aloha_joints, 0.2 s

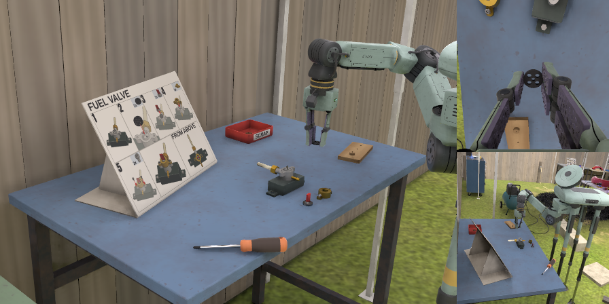R joints 48 113 -67 121 -59 96 -30, 567 120 116, 0 -1 -100, 94 33 0, 23. Torso joints 585. Base. Camera -384 1311 631, 70 -63 -35, -66 -75 3
[0.841, 1.968, -1.177, 2.105, -1.028, 1.684, -0.531, 0.20, 0.585, 0.000, 0.000, 0.000]

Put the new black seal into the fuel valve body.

[0.724, 1.964, -1.194, 2.075, -1.043, 1.677, -0.386, 0.00, 0.585, 0.000, 0.000, 0.000]
